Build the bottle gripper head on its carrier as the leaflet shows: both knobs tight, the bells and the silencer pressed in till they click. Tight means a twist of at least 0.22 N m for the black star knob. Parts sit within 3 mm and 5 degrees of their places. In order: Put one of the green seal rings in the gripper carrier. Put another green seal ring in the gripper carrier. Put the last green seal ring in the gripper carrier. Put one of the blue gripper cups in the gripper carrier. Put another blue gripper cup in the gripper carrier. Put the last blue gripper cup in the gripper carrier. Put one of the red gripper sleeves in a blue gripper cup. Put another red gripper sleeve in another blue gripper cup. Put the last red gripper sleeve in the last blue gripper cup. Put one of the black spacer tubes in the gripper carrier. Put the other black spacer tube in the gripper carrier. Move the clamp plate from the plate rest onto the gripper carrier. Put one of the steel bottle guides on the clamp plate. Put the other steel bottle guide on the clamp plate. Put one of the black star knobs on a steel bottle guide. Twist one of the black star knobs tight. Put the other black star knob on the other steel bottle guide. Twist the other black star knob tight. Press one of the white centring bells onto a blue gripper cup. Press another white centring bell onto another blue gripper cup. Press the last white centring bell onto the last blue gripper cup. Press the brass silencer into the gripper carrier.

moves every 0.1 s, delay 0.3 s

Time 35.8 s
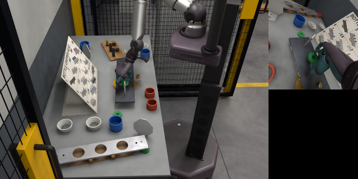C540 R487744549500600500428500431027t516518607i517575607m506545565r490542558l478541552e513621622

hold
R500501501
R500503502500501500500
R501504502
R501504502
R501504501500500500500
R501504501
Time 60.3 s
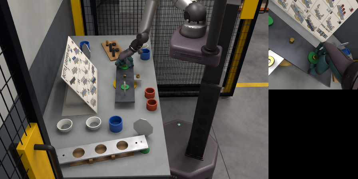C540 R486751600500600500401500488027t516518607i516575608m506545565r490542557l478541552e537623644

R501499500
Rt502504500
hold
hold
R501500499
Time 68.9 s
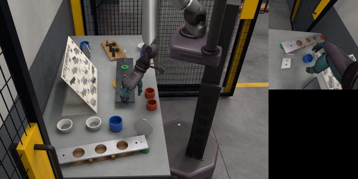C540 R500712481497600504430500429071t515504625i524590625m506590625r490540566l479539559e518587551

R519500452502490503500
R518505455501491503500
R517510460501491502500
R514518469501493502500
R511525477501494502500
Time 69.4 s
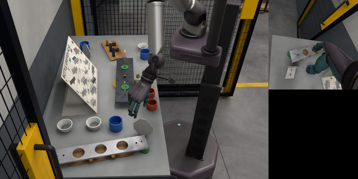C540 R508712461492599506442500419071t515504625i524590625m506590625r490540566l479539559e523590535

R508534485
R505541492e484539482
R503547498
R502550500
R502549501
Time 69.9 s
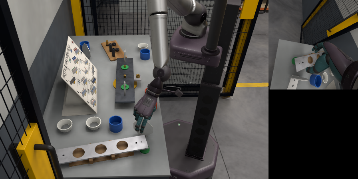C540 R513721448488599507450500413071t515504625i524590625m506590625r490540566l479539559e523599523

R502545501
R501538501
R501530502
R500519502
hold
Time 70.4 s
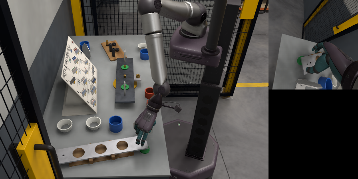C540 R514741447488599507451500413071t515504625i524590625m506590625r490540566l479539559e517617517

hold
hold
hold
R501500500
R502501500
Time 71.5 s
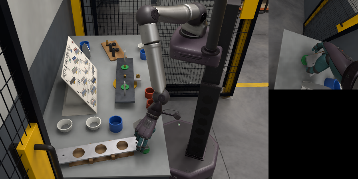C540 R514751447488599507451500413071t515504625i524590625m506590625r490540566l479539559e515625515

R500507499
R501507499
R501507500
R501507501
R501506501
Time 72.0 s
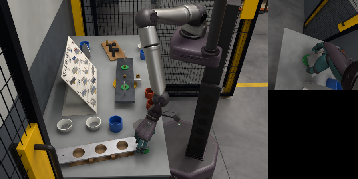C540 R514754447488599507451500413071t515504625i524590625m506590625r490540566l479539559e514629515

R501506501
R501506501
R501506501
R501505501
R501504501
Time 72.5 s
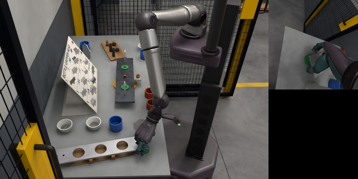C540 R514757446488599507451500413071t515504625i524590625m506590625r490540566l479539559e514632515

R501503501
R501503501
R501503501
R501503500
R501503500
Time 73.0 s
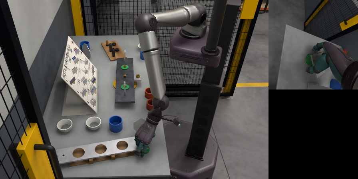C540 R514759447488599507451500413071t515504625i524590625m506590625r490540566l479539559e514634514

R501503501
R501499501
hold
hold
hold
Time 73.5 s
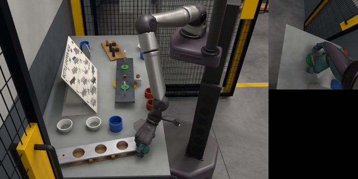C540 R514760446488599506451499413071t515504625i524589625m506590625r490540566l479539559e514635514

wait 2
Rt500504500i500496500m500495500
hold
Ri500496500m500495500
Rt500503500i500495500m500495500
Rt500503500m500495500
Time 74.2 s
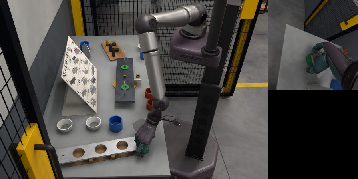C540 R514760446488599507451500413067t515506625i524588626m506588625r490540566l479539559e514635514

Rt500503500i500495500m500495500
Rt500504500i500495500m500495500
Rt500504500i500495500m500495500
Rt500504500i500495500m500495500
Rt500504500i500495500m500495500
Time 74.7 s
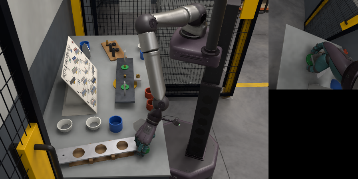C540 R514760446488599507451500413056t515510625i524582625m506580625r490540566l479539559e514634514

Rt500504500i500495500m500495500
Rt500504500i500495500m500495500
R501500501t500499500i500495500m501500500
Rt500499500i500494500
Rt500504499i500499499m500498499
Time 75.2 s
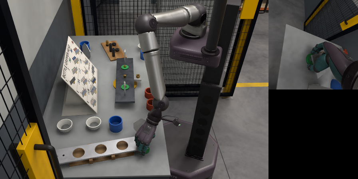C540 R514760446488599507451500413043t515516625i524575626m506573626r490540566l479539559e514634514

Rt500510499i500498499m500495499r500500498l500500498
Rr500500497
Rt501508499l500500497
Ri499497500r500500497
Rr500500497l500500498
Rr500500497l500500498
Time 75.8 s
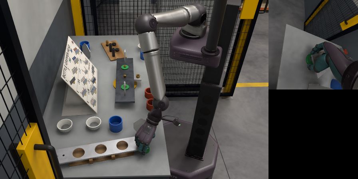C540 R514760447488599507451500413041t515516624i524572625m506572625r490540564l479539558e514634514

hold
Rr500501498l500501498
hold
hold
Rr499501499l500501499
hold
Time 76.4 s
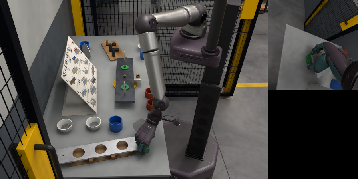C540 R514760447488599507451500413041t515516624i523572625m507571625r490541559l479540553e514634514

hold
R502500500
R503500500
R505500498500499499500
R508500497
R510501495499500498500
R511501494
R511501493499501498500
R511501491499500498500
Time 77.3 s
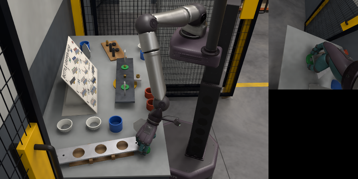C540 R515760446489599507451500413041t515517624i523572625m506571625r490542558l478541553e514634514

R509501490498501498500
R507501489498501497500
R504501488498502497500
R503500487498503497500
R501500486498503497500
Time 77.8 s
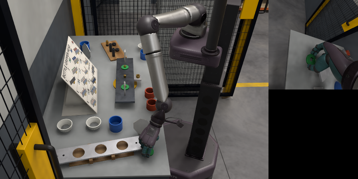C540 R519760442491599505450500413041t514516624i523572625m506571625r490542558l478541553e516635512

R500500486498503497500t503508500i500499500
R499500486498503497500
R499500486498503498500
R499500486498503498500
R500500487498503498500
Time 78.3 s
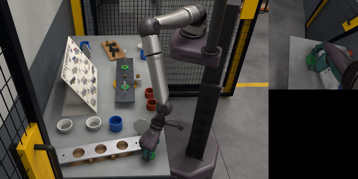C540 R520760437496600503447500415041t515515624i523571625m506570625r490542558l478541553e517637510

R500500488498503498500
R500500491
R500499493499502499500
hold
R500500498t500510499i500498500
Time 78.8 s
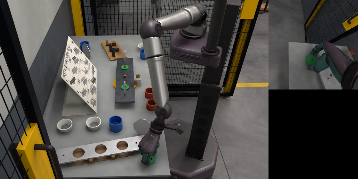C540 R520760431500600501443501418041t516515625i523571626m506570625r490542558l478541553e519638508

hold
R500500500499500500500
hold
Rt501508499i500497499m500496499
hold
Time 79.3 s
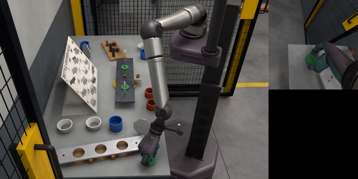C540 R520760430500600501442501418039t515517625i523571626m506571625r490542558l478541553e520639508

Rt500506499i500498499
Rt500503500i500499500m500499500
R500499501t500499500i500501500m500501500
R500498501t500497500i500503500m500503500
R500496501t500495500i500505500m500505500
R500495501t500491500i500512500m500512500r500500502l500499502
Rt500495500i500509500m500510500r500499505l500499504
Rt500499500m500506500l500500503
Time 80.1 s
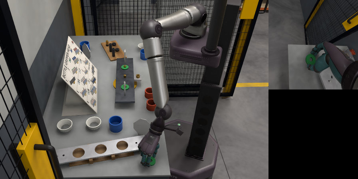C540 R520759430501600500442500418043t515515625i524573625m506573625r490542558l478541553e519639508

Rr500499505l500500503
Rr500500502
Rr500500502
Ri500501500l500500501
Rt500496500i499506501m499491497
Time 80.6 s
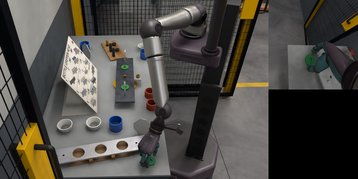C540 R519758430501600500442500418058t515510625i524583625m507583625r490540564l478540557e519638508

Rt500489501i496513501m498477485
Rt500482499i494515500m499463463l501499501
Rt500482498i494516497m501472457
Ri495510498m501486471
hold
Rm500499494l500500501
hold
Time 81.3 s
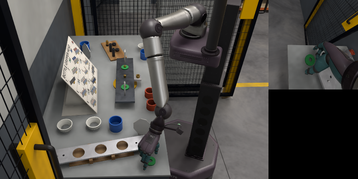C540 R519758430501600500442500418065t515493624i518600625m505546590r490540566l479540559e519638508

Rt500509501i500491501
Rt500512501i500488501
Rt500513501i500487500
Rt500511496i500488490
Rt500511490i500489486
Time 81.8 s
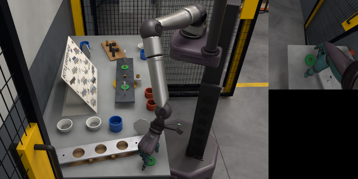C540 R519758430501600500442500418068t515490624i515602625m506543575r490540566l479539560e519638508

Rt500509489i500496492
Rt500502495i500498495
Rt500502496i500500499
Rt500504498i500495497m500500498r500500499l500500499
R501501500t500502498i499500500m500501500r500500501l500499500
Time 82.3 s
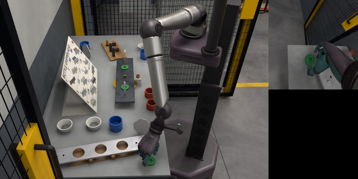C540 R519758430501600500442500418037t515510616i515582613m506543575r490540566l479539560e519638508

Rt500502500i500497499m500500499r500500499l500500499
R501503500t500499498i500502500m500500501r500500501l501500500
R501503501
R501504501i500502500
hold
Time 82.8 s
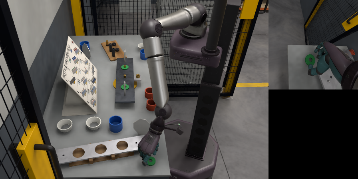C540 R519759430501600500442500418033t515513612i515580612m506544574r490540566l478539559e519638508

hold
R501500501
hold
hold
hold
hold
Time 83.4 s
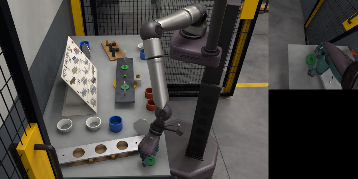C540 R520760430500600500442500418035t515513610i515581611m506543574r490540566l479539559e519639508

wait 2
R500500502
R500502502
R499504503
R499505503
R498505503
R499505502
R500504501
R501503501
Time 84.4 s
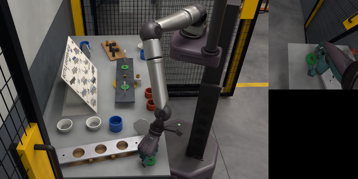C540 R519762430501600500442500418035t515513610i515581611m506543574r490540566l479539559e519640508

R501503501
R501503501
R500503501
R501499501
hold
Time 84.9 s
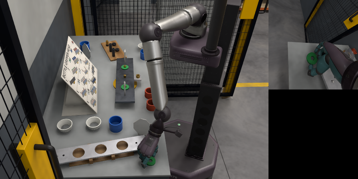C540 R519764430500600500442500418035t515513610i515581611m506543574r490540566l479539559e519642508

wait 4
Rt500502498i500498497
Rt500502500i500498500m500500499r500500499
R501500501t500501499i500499499m501500500r501500500
R501501501t500501501i500499500
Rt500504500i501496499m500500498r500500498l500500498
R500502500m500500497r499500497
Ri500497499m500500497l500500497
Rm500500497r500500497
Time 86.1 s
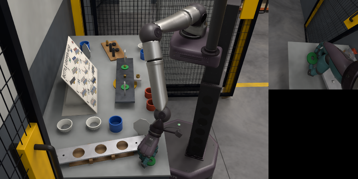C540 R519764430501600500442500418032t515515610i515579610m507543574r491540566l479539559e519642508

Rm500500497r500500497l500500498
R501500501t500502500m500500497l500501498
Rm500500497r500500497l500501498
Rm500500497l500501498
R500500501m500500497r500501498l500501498
Rm500501498
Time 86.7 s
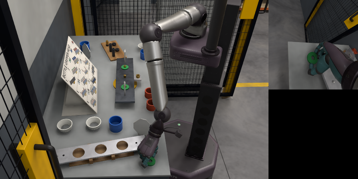C540 R519764430501600500442500418028t515517609i516576609m507543569r490540561l479540555e519643508

Rr500501499
Rr500501499
hold
Rr500501499
hold
hold
hold
R501501501
hold
R501500501
Rt500501500
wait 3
R500501501
hold
hold
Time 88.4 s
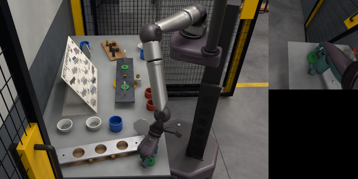C540 R519764430501600500442500418028t515517609i516576609m507544565r490542557l478541552e519643508

R501499501t500501500i500499499
R501497501
R501495501t501502499i501497498
R501492501t501504497
R501490501
R501489500t500503498
R500489499t500504499i500495499
R501490499
R501492500
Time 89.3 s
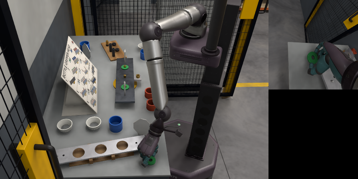C540 R519762431501600500442500418027t516518607i517576608m507544565r490542557l478541552e519641508

hold
hold
hold
R501492501
R501484501500501500500
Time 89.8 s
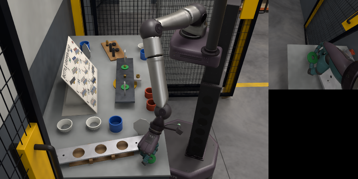C540 R519759430500600500442500418027t516518607i516575608m507544565r490542557l478541552e519638508

R501472502
R501463502500502500500
R502457503500502500500
R501453503500502500500e504462509
R500450502500502500500
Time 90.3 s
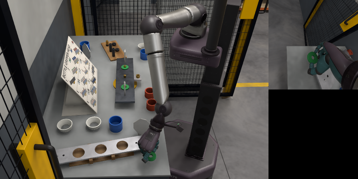C540 R519753430501600500442500419027t516518607i516575608m507544565r490542557l478541552e520634509

R499448501500502500500
R500449502501503500500
R501451505501503500500
R499457510501503500500
R496464516500504500500
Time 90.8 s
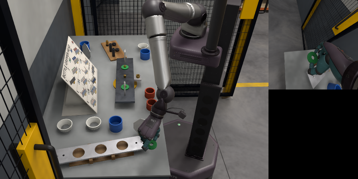C540 R519733431500600499439500421027t516518607i516575608m507544565r490542557l478541552e521617513

R492475524500505500500
R489483530500506500500
R487490537500506500500
R485494541500507500500e492486525
R484495546500507500500
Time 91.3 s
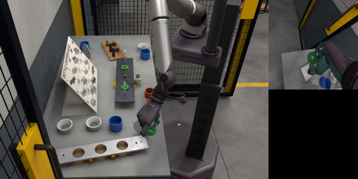C540 R517717436500600500434500425027t516518607i516575608m507544565r490542557l478541552e524602520

R483496548500507500500
R483497549501507500500
R483498548501508500500
R484499547501508500500
R484499547500508500500
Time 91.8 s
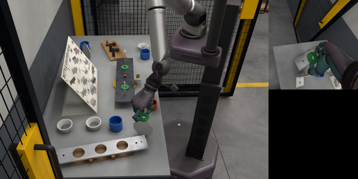C540 R510714454500600499427500432027t516518607i516575608m507544565r490542557l478541552e521595531

R484499548500507500500
R483498548500507500500
R484499548500507500500
R484499547500508500500
R486500547500508500500
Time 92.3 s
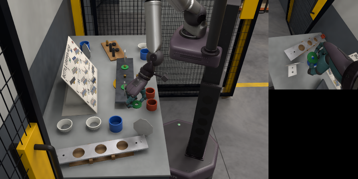C540 R502714474500600500420500440027t516518607i516575608m507544565r490542557l478541552e519590542

R488500548500508500500e496495530
R490499549500507500500
R491498550500507500500
R492498550501507500500
R493499549501507500500
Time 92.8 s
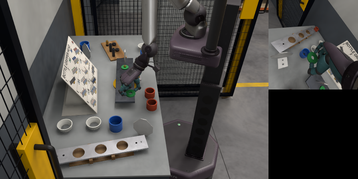C540 R496714494500600500414500450026t516518607i516574608m507544565r490542557l478541552e518587555

R494500549501507500500i501495498
R494501549500507500500e502498535
R494501550500507500500
R494501550500507500500
R495500551500507500500
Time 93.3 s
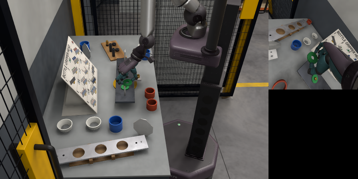C540 R492714515500600500409500459026t516518607i516574607m507544565r490542557l478541552e519584568

R495501551500507500500
R497503552500507500500
R499506551500506500500
R500511549500506500500
R500515546500505500500
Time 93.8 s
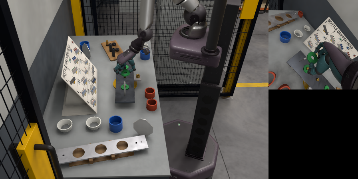C540 R489714536500600500405500468026t516518607i517574607m507544565r490542557l478541552e521583583

R499520542500505500500e495521540
R499523540500504500500
R500527540500504500500
R502528540500504501500
R503530538
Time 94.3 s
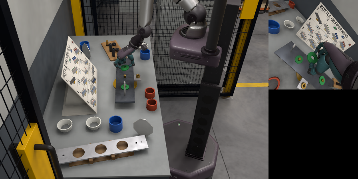C540 R488720556501600500403501476026t516518607i517574607m507544565r490542557l478541552e522587599

R503532534500503500500
R501534525
R500535516
R499532507
R500526503
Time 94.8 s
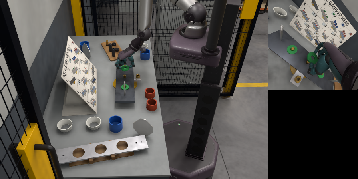C540 R488733572501600499402500481026t516518607i517574607m507544565r490542557l478541552e520600616

R500516501
hold
R501502500
hold
hold
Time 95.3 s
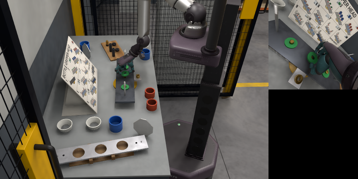C540 R487745575501600500402501481026t516518607i517574607m507544565r490542557l478541552e516613621

hold
R501499500500500501500
R501500500498500502500
R501500500495500503500e511512520
R500500501
R500501500497500502500
R500502500
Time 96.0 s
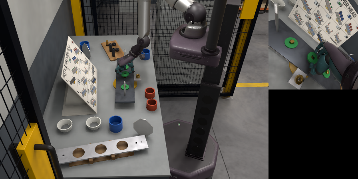C540 R487745575500600499402499481026t516518607i517574607m507544565r490542557l478541552e516615622

R500503500
R500503501
R501503500
R501503500
R501502500
